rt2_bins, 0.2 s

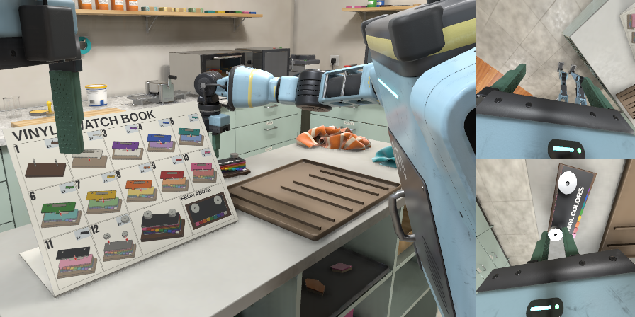R 537 -582 71, 0 0 -100, -92 40 0, 26. L 451 300 335, 1 0 -100, 0 -100 0, 110. Base. Camera 230 571 434, 18 -94 -30, -98 -19 0

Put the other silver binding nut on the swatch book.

0 128 129 128 128 128 128 255 128 128 128 128 128 128 0 128 128 128
